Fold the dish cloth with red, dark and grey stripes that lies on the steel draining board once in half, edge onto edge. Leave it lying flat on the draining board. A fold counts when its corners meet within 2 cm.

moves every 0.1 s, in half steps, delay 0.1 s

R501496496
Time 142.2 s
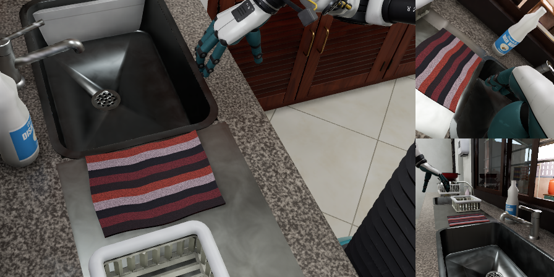C552 R527682431500600500406500465096t515488623i521606624m504606625r487607622l472604602e601678483

Rm500498500
Ri498500500m500481499r500489501l500498501
Ri496500500m500456485r500458494l502476507
Ri495500500m502444462r502436467l506446496
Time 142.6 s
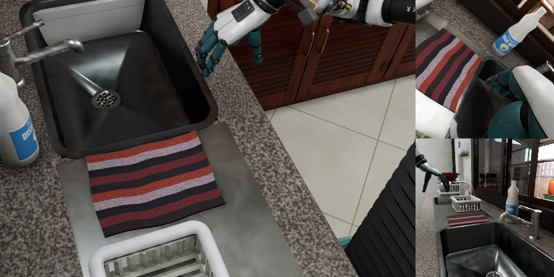C552 R527682431500600500406500465096t515488623i520606624m504595625r487600622l472603603e601678483

Rm502457456r503448447l507438468
Ri498500500m502481468r502476454l504461454
Rm501495486r501496475l502487462
Rm500499493r500500493l500501483
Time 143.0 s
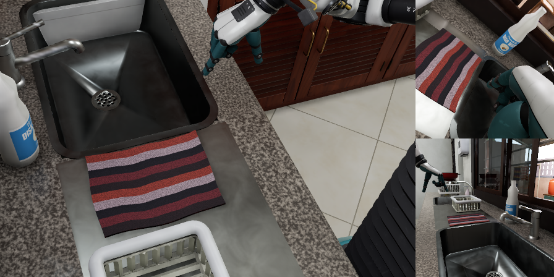C552 R527681431500600500406500465072t515488623i516604624m506544580r490540571l478538570e601678483

Rm500500495
Rr500500498
R500494498l501500499e500494508
Re496498509
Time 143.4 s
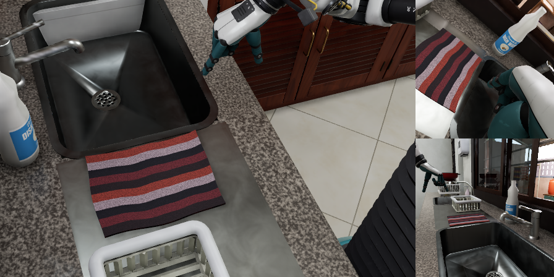C552 R527681431500600500406500465072t515488623i516605624m506544575r490540567l478539561e601678483

Re492504508
Re490506508
Re488508507
Re485512505
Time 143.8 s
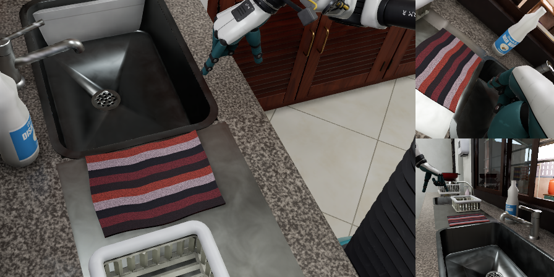C552 R527681431500600500406500465072t515488623i516605624m506544574r490540566l479539560e599680484

Re481516502
Re480518499
Re480520499
Re478522497
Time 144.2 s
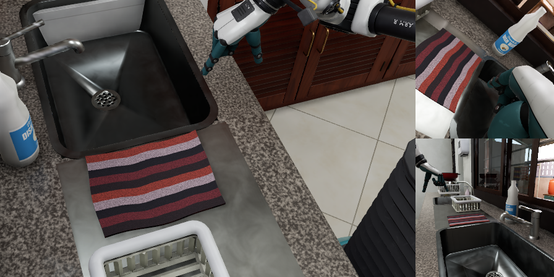C552 R527681431500600500406500465072t515488623i516605624m506544574r490540566l479539560e595684483

Re477524494
Re475526492
R503496497e474528490
Re476526488
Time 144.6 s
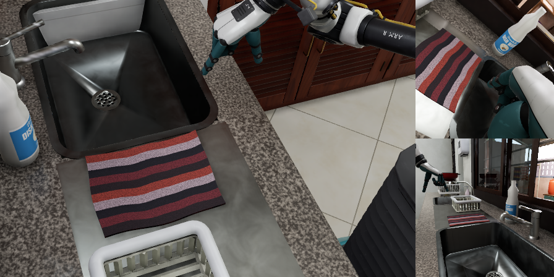C552 R527681431500600500406500465072t515488623i516605624m506544574r490540566l479539560e589690481

Re481518491
hold
R502498499e496506499
Re498504500
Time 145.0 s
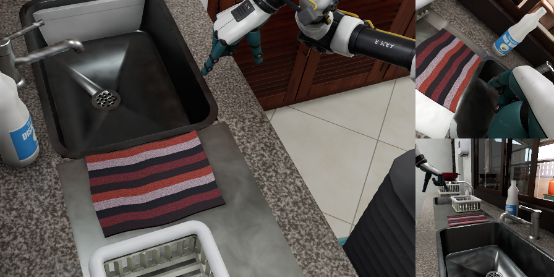C552 R527681431500600500406500465072t515488623i516605624m506544574r490540566l479539560e585694478

R501500496
hold
hold
R502498499
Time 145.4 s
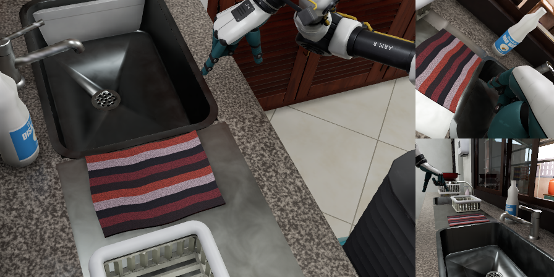C552 R527681431500600500406500465072t515488623i516605624m506544574r490540566l479539560e583695477

R497498497500500502500t500508501i499493501
R480500491495498503500t500512501i499489501
R461504483491496504500t500514501i500488501
R448506477488496505500t500513500i500487500
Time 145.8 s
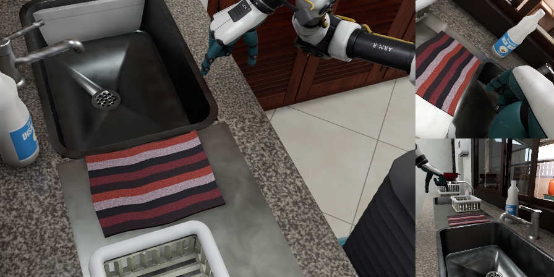C552 R524682430499600497407498464058t515497624i515596625m506544574r490540566l479539560e583696476

R442506478488498505500t500513500i500487500
R440504477489500504500t500513500i500487500
R442504476491500502500t500513500i500487500
R442504476494500501500t500511500i500488500
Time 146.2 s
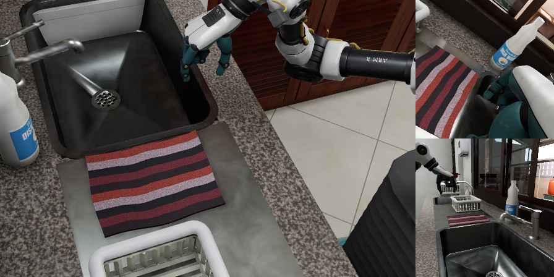C552 R511684425497599489407493463035t515512624i515581625m506544574r490540566l479539560e576703462

R442504476494500501500t500509500i500495500
R442506474t500501500i500496500
R442506474498502500500t500502500
R443506472t500502499i500495499l500500499
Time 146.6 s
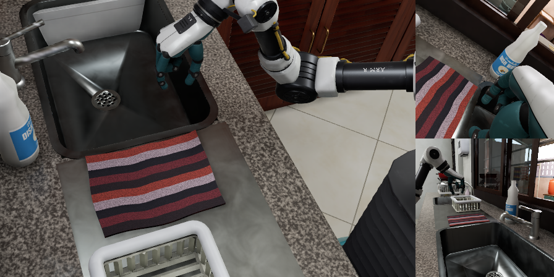C552 R498685420497599485407492463023t515521624i515573625m506544574r490540566l479539560e569704447

R443506472499502498500t500501500i500499500
R444508474500502498500t500505499i500495499
R444510474502502499500t500500501i500501501
R445514473502502499500t500504500i500496500
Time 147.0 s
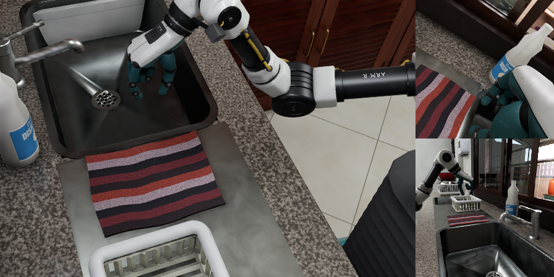C552 R486688415500599484407494464018t515524624i515569625m506544574r490540566l479539559e563699433

R445520473504502499500t500499501i500502501
R445534473506502499500t500499500
R447552473507502497500
R448570475507502497500
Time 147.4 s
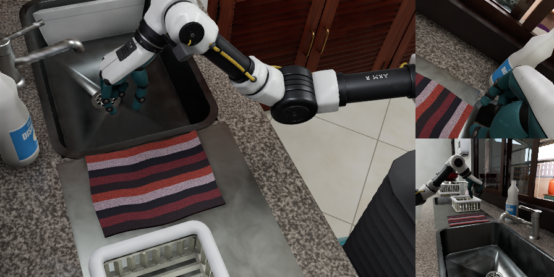C552 R473694409502599488406497465019t515524625i515571626m506544574r490540566l479539559e560693423

R452584476508502500500
R457588475510502502500
R464584479510502502500
R472572481507502504500
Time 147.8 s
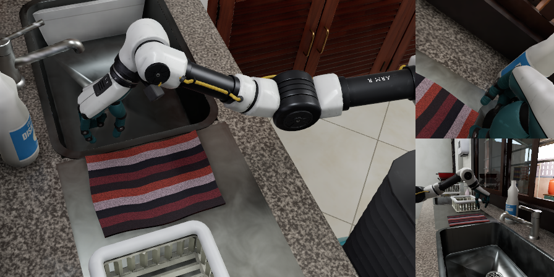C552 R463712404503600494406501465019t515523624i515571626m506544574r490540566l479539559e559689416

R482554488505502505500
R494528492
hold
R504496501
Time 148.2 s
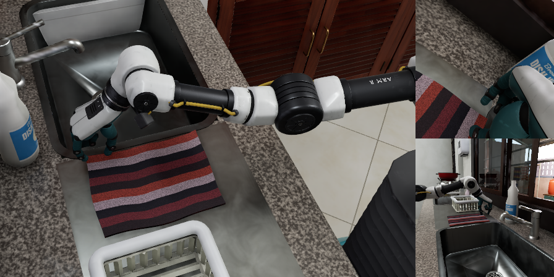C552 R459722402501600497406500466019t515523624i515571626m506544574r490540566l479539559e559687412

hold
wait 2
R506494499
R508492500
hold
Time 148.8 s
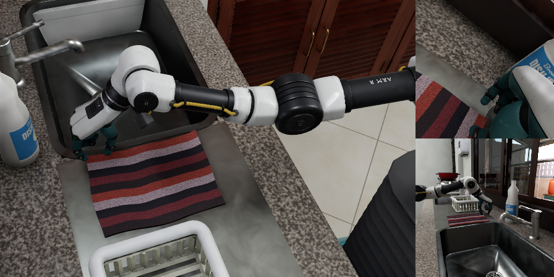C552 R459722402501600496406500466019t515523624i515571626m506544574r490540566l479539559e560688412

hold
hold
R505504497
R505522495
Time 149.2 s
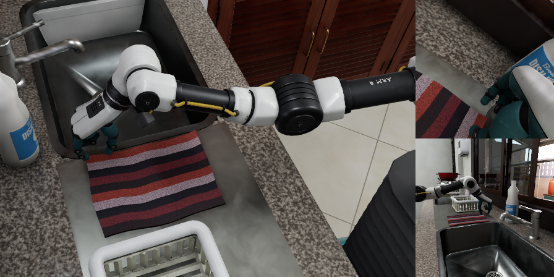C552 R460722402501600496406500466019t515523624i515571626m506544574r490540566l479539559e560689412

R503538495
R503536497
R505526497
R506518499
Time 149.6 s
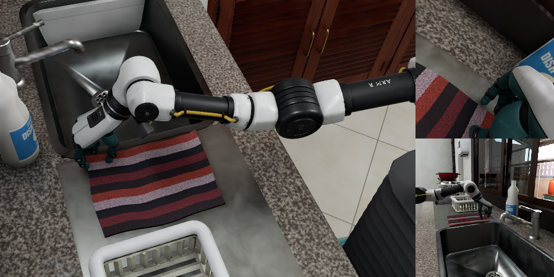C552 R459729401501600496406500466019t515523624i515571626m506544574r490540566l479539559e560691412

R504510499
R504504499
R504502499
R504504499
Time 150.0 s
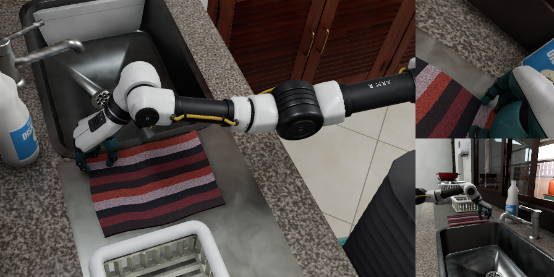C552 R460732401501600496406500466020t515523624i515571626m506544574r490540566l479539559e561692412

Ri499500499
hold
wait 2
Rt500504500i500498500
Rt500505500i500497500
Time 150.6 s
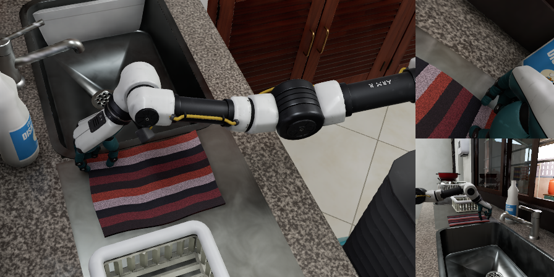C552 R460732401501600496406500466020t515523624i515570625m506544574r490540566l479539559e561692412

hold
Rt500505500i500497501
R504504499t500505500i500497501
Rt500505500i500496500
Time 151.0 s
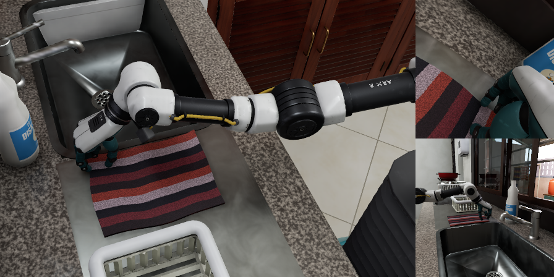C552 R460732401501600496406500466015t515526625i515568626m506544574r490540566l479539559e561692412

Rt500506500i501493500
Rt500506500i501493500
R504504499t500506500i500494500
R504504499t500507499i500493499
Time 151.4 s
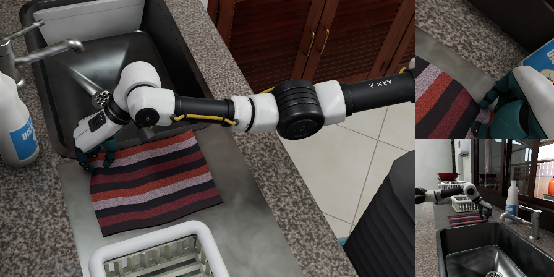C552 R460732401501600496406500466009t515529625i516562626m506544574r490540566l479539559e561692412

Rt500506499i501492499
Rt500502499
R506504499
R506504499t501513496i501489496m500500499r500501499
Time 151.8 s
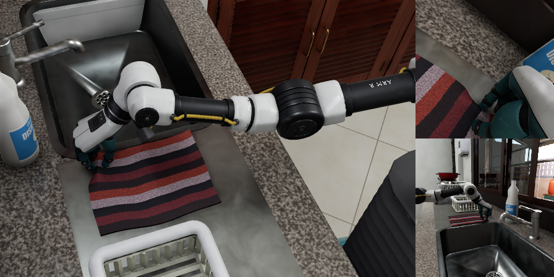C552 R459731401501600496406499466004t515531625i516557626m506544574r490540566l479539559e561692412

Rt503525491i504479490m500500497r500500497l500500498
Rt504534485i506471484
Rm500500497r500500497l501500497
Ri506473485m500500497r500500497
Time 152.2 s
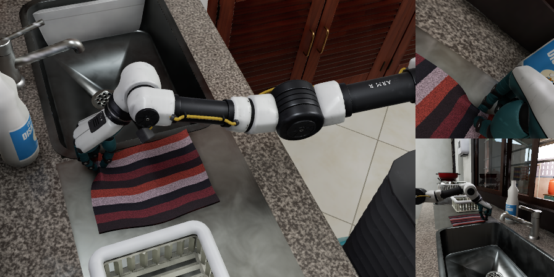C552 R460732401501600496406499466000t515536623i516553624m506544572r490540563l479539557e561692412

Rm500500497r500500497l501501498
Ri506472484m500500497r500500497l501501498
Rm500500497r500500497l500500498
Rm500500497l500500498
Rm500500497r500501497l500500498
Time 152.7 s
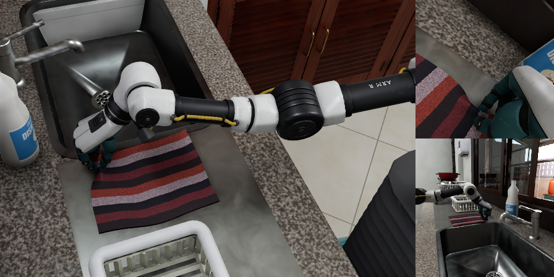C552 R460732401501600496406499466000t514537623i516554625m506544567r490540559l479540554e561692412

Rm500500497l500501498
R511492498497498505500m500500497
R519478498493494511500m500501498r500501499l500501499
R523466497492492517500r499501499l500501499
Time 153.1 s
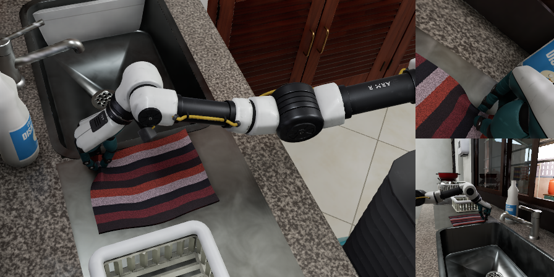C552 R460731401498600495406497465000t514537623i516554625m506544564r490541557l479541552e561695413

R528458496489490520500m500501499
R539458493484486523500r499502499
R545460494481484526500
R544470496479484526500
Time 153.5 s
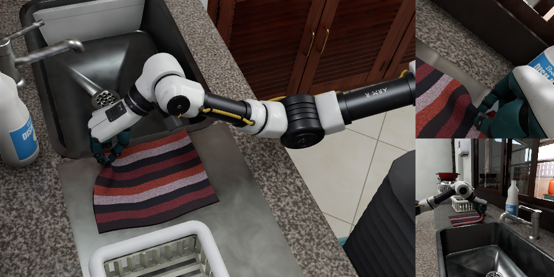C552 R466723400484598485411479459000t515537623i516554625m506545563r490542556l478542551e567709419

R539482499479484528500i506471484
R533492500479486528500
R527498500477488529500
R522500503477490529500
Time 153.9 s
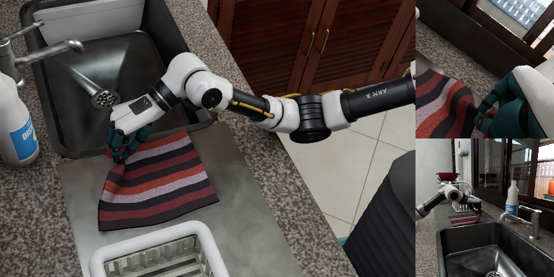C552 R473720399467589469423456455000t515538623i516554625m506545563r489543556l478542551e577722432

R523500506477488527500t504529486
R525500506478486526500
R532502514478482524500
R540502524481478518500
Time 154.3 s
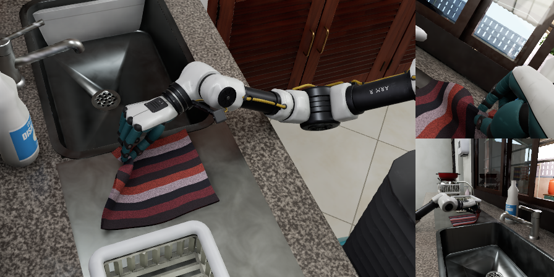C552 R477720400455575451438434458000t515539623i516555625m506545563r489543556l478542551e586728446

R545504535485476513500
R546514548490472508500
R544522556497472503500
R537518554500476500500
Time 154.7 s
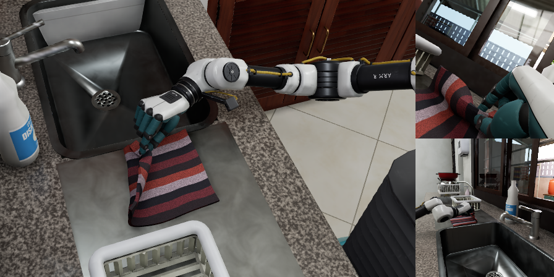C552 R486723408459566437451426454000t515539623i516555625m506545563r489543556l478542551e593723464

R527512543500480500500
R517504525
R506498508
hold
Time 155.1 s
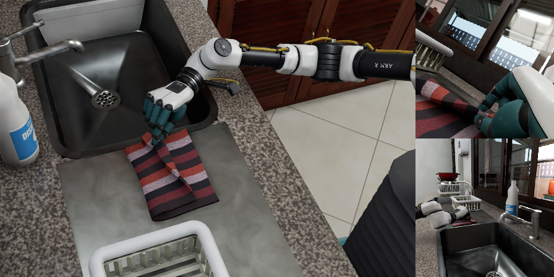C552 R490726415465566433457426449000t515539623i516555625m506545563r489543556l478542551e594716474

hold
hold
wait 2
R503496497
hold
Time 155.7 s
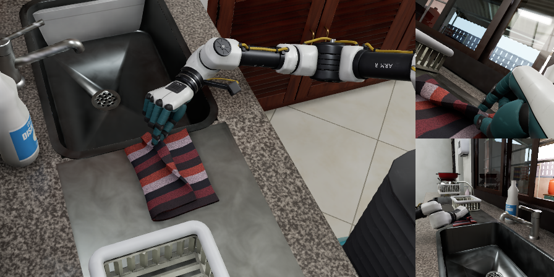C552 R490726415466566433457426449000t515539623i516555625m506545563r489543556l478542551e594716473

hold
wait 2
R521496505
R541496510
R551496512
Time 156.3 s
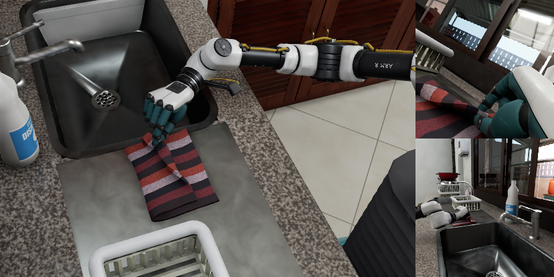C552 R492726416466566433457426449000t515539623i516555625m506545563r489543556l478542551e595715475

R549496510
R541496508
R532496505
R518496502
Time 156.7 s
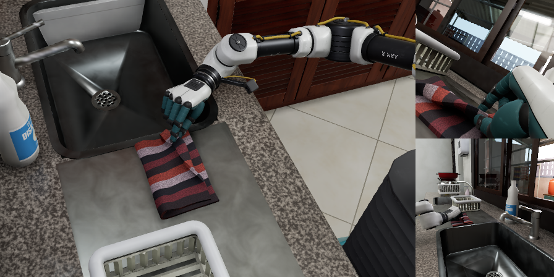C552 R501726418465566433457426449000t515539623i516555625m506545563r489543556l478542551e602707486

R508496500
R502496499498498500500
hold
hold
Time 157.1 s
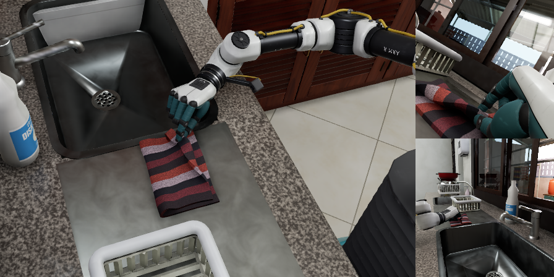C552 R503726419466566433457426449000t515539623i516555625m506545563r489543556l478542551e604704488

hold
R514496501
R524496504
R520496503
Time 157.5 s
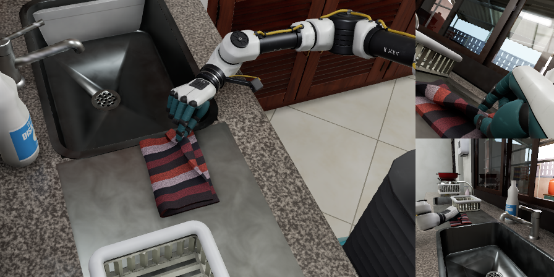C552 R504726419466565432457425449000t515539623i516555625m506545563r489543556l478542551e604703489

hold
hold
hold
hold
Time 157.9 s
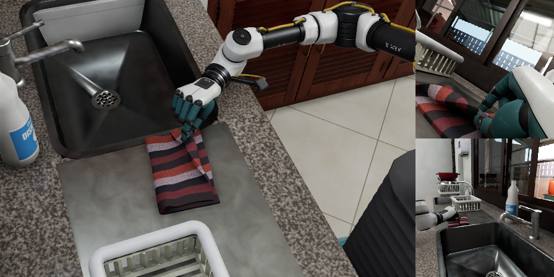C552 R506726419466566433457425449000t515539623i516555625m506545563r489543556l478542551e605700491

Rt504528487
Rt502519492i504479490m500500502r500499502l500499501
Rt501501499i501498498m500498507r500499503l500499503
Rt500488501i499512500m500499507r500498508l501498506
Rt500486501i499514500m500499508r500499505
Rt500485501i498515500m500500505
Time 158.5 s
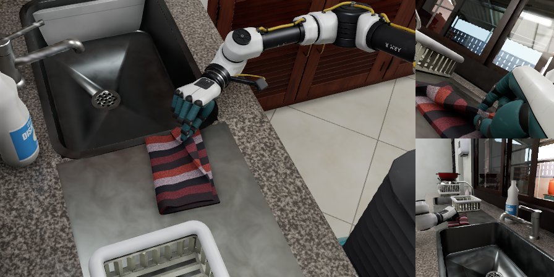C552 R506726419466566433457425449000t515537623i517557625m506544568r490541559l478540554e605700491

Rt500494501i499506500m500499504r500500502l500500502
Ri500501500m500500502l500500502
R506494501502500499500t500504500i500501500r500499503l500500502
R517480516510500492500t500508499i500496500m500500499r500500501l501500501
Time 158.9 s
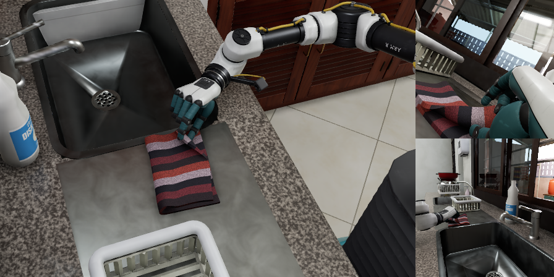C552 R506726419466566432457425449018t515524624i515570625m506543574r490541564l478539558e605700491

R526466531518500486500t501512497i501492498m500500497r500500498l501500498
R518452527523500481500t501511497i501490498
R505448515526500477500t500494501i500501501m500500502r500500502l500500501
R495448511528498478500m500500502r500500502l500500502
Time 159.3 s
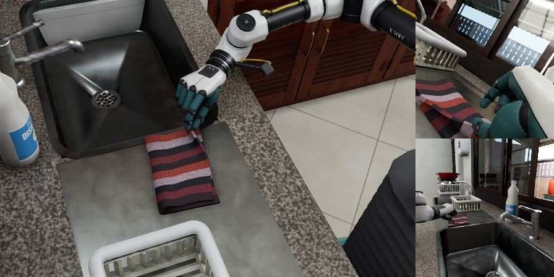C552 R509721424473575440451436442004t516535622i516563624m506543571r490541563l479539557e605681496

R490452514525498479500t499490502m500500502
R486450517525502479500m500500501r500500501
R483444521525502479500
R482440523525502479500
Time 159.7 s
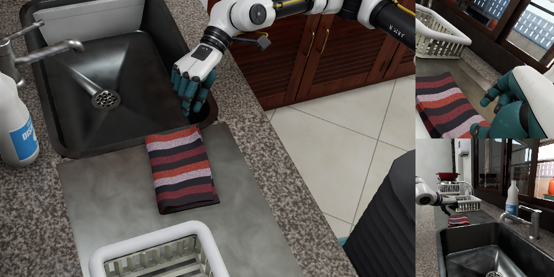C552 R508711428486589456443456431015t515525624i516568626m507543574r490540565l478539559e602684495

R485444519521502482500
R491460512513502489500
R499480504507500496500
R504494501
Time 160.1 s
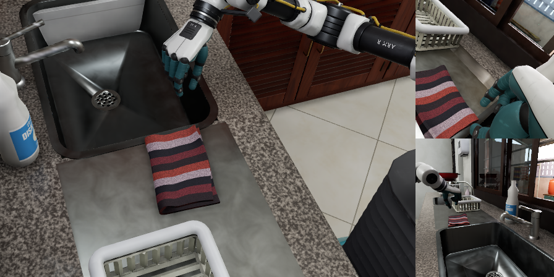C552 R505701433497595469437474427015t515525624i516568626m507543574r490540566l478539559e590696483

hold
hold
hold
R504502491505486505500
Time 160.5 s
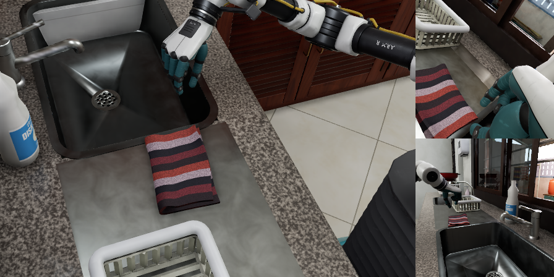C552 R505700433497595470437475426015t515525624i516568626m507543574r490540566l478539559e589696482

R508510483510474511500
R507516479513468513500
R509520481513468515500
R509522481513468515500
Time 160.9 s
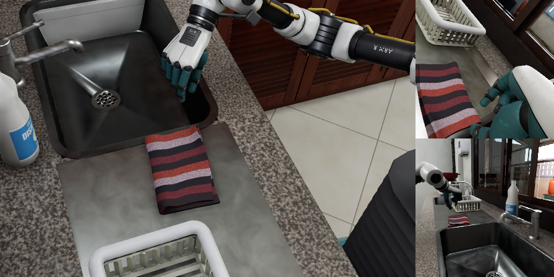C552 R505704430495597476454477414015t515525624i516568626m507543574r490540566l478539559e586700478

R510524484513468513500
R509528481513468513500
R508530483513468513500
R510532484513468513500
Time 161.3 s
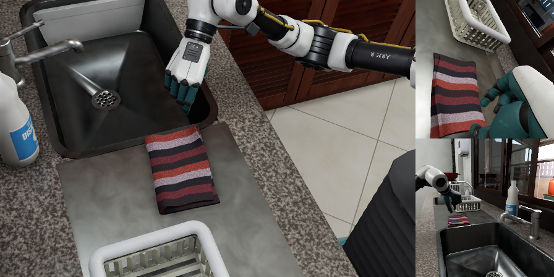C552 R507710427489598484478482404015t515525624i516568626m507543574r490540566l478539559e583704472

R510532484513468515500
R512536484511468515500
R511540486511468513500
R513544487513470513500
